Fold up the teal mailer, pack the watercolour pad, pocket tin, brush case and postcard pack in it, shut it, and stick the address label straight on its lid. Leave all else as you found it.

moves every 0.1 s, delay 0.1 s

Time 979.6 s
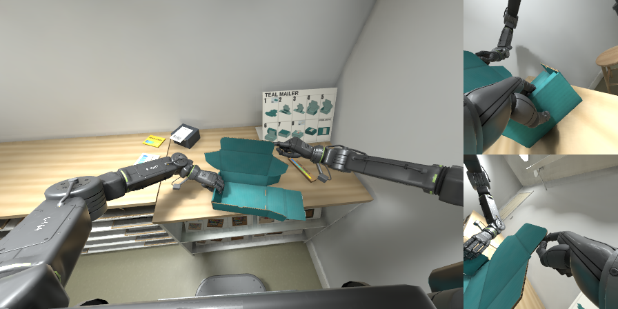C548 R547606347433567533440426529000t528565579i524592602m504533554r491532549l482531546e624558273 L487650332536593491410537522017t512472604i518442605m503443605r490444602l477445592e413584290 E497548

R495500477
R496500479
R496500482
R497500488 Lt501497499i500502500l499502499
Lt502496499
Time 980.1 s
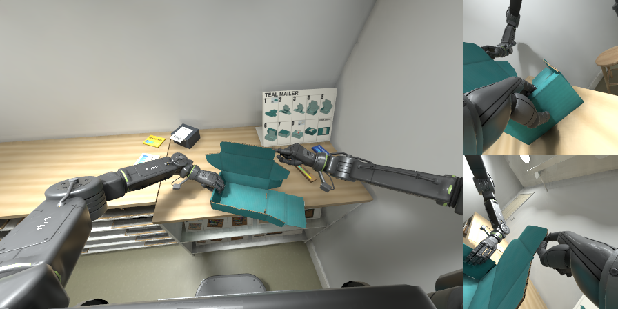C548 R546606340433567532440426529000t528565579i524592602m504533554r491532549l482531546e626558269 L487650333536593491410537522017t512472604i518443605m503443605r490444602l476444593e413584290 E497548

R498500496 Li500501500
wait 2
Lt502496499
Lt502493498i500502500
L498500500t503484494i500507498m500504498r500502499
L497500500t505474488i500513496m500507497r500504499
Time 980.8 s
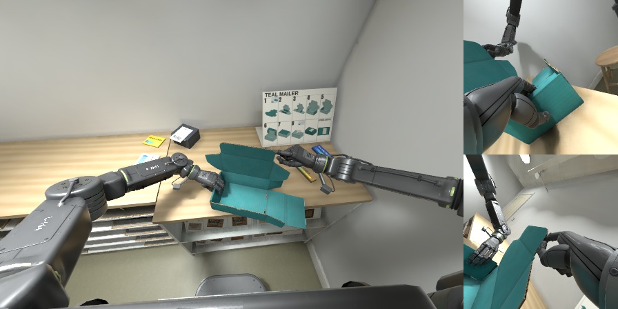C548 R546606339433567532440426529000t528565579i524593602m504533554r491532549l482531546e626558268 L487650332536593491410537522016t512472603i518444605m503443604r490444602l476444592e414584290 E497548

Lt505472487i499514496l499503499
Lm501507498l499504499
Lt504476488i499512496r500504499l499505499
Li500512496m501506498
Lm500506498
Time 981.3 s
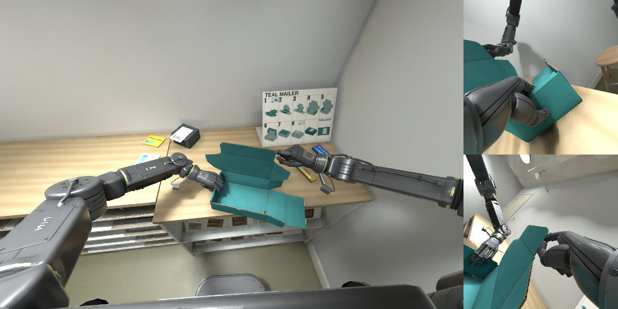C549 R546606339433567532440426529000t528565579i524593602m504533554r491532549l482531546e626558268 L486650333536593491410537522008t513467603i517447605m504446604r489446602l476444592e414584290 E497548

Ri501499501
hold
hold
Ri501499500 Lt504482491i499509497m500504498l500503500
Ri501498500 Lt501494498i500503500m500501500r500501500l500501500
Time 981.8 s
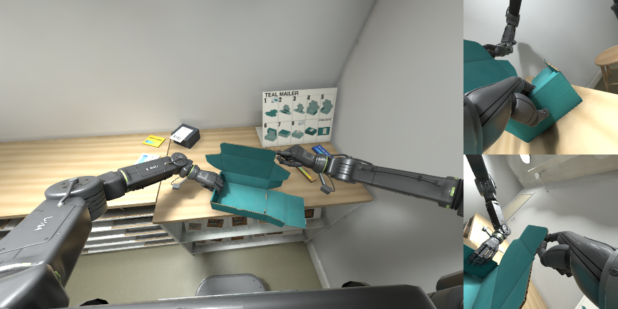C549 R546606339433567532440426529000t528565579i524592602m504533554r491532549l482531546e626558268 L486650333536593491410537522008t513467603i518447605m503446604r489446602l476444592e414584290 E497548

Lt500501500i500499500m500499500r500499500l500499500
Ri501500500 L500501499500499501500
L500503499501498503500
Ri501501499 L501503499501498505500i500501500m500501500l500501500
L501504499501498506500t500504501m500498501
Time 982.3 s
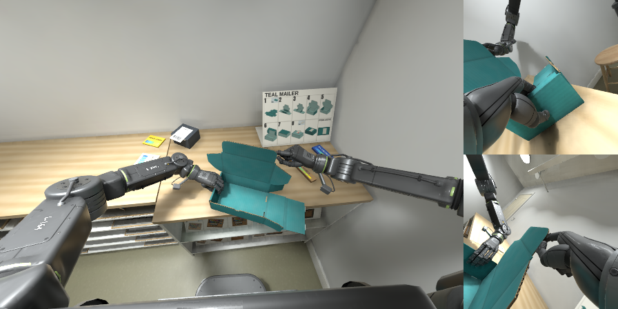C548 R545606339433567532440426529000t528565579i525592602m504533554r491532549l482531546e626558268 L486650333533594492409534521012t513470603i518446605m503445604r489444602l477442592e413584290 E497548

Ri499501500 L502504499502498506500t500501501i499500500
Ri499501500 L502504499502499505500t501496499i499502499m500500501
L501502500501499504500t501491498i499504499m500502500
Li500503499
Lt500493498i500503499r500501500l500501500
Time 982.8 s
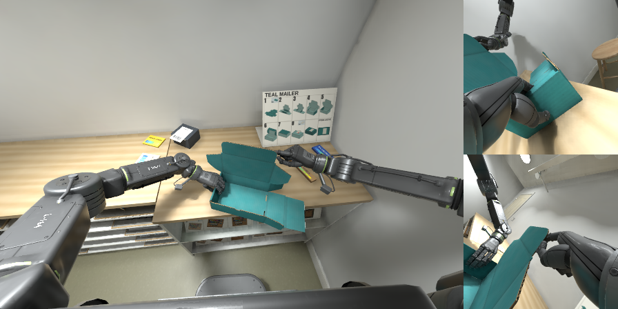C548 R546606339433567532440426529000t527565579i524592602m504533554r491532549l482531546e626558268 L487652333527596494406528520011t513470603i518447605m503445605r489445602l477443592e414582291 E497548

Lt500496499i500502500l500502500
Lt500499500i500501500l500501500
Lt499500500m500499500
Lt500493498i500504499m500501500r500501500l500502500
L498501499t501482493i499510497m500504499r500503499
Lt503473486i499515494m500507497r501504499
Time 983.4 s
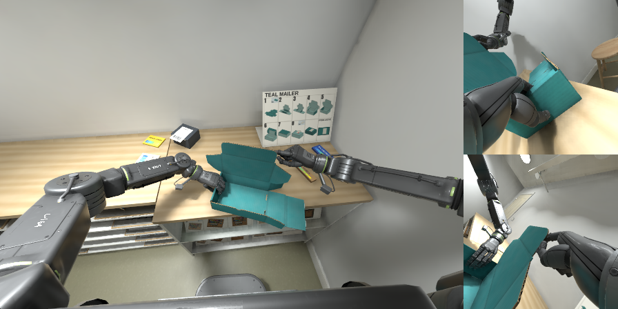C548 R545606339433567532440426529000t528565579i524592602m504533554r491532549l482531546e626558268 L487652333527596494406527520011t513470604i518447605m503445605r489445602l477444592e414582291 E497548

L497502499i499513495l500503499
L497501499t503476488i500513495m500506498r500503499l501504499
Li500514495
L498501499
Li499515494l500502500
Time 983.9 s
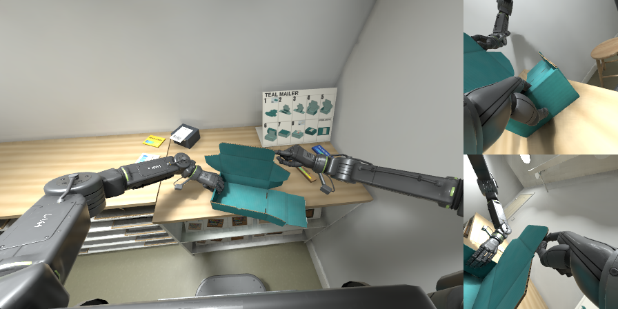C548 R545606339433567532440426529000t528565579i524593602m504533554r491532549l482531546e626558268 L486652333527596494406527521004t513466603i517449604m503449604r489448601l477445591e414582291 E497548

hold
hold
L499501499501499503500
L500502499502499506500
Ri501499500 L500502499502499509500
L501502499502500511500
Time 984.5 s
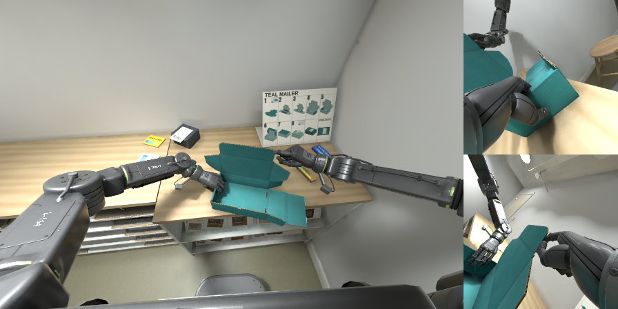C548 R545606339433567532440426529000t528565579i524592602m504533554r491532549l482531546e626558268 L486652333520598496404521521004t513465602i517449604m503449604r489448601l477446591e414580292 E497548

L501503499502500511500
L501504499502500511500
Lt502478489m501507498l500502500
L500503499501500505500
hold
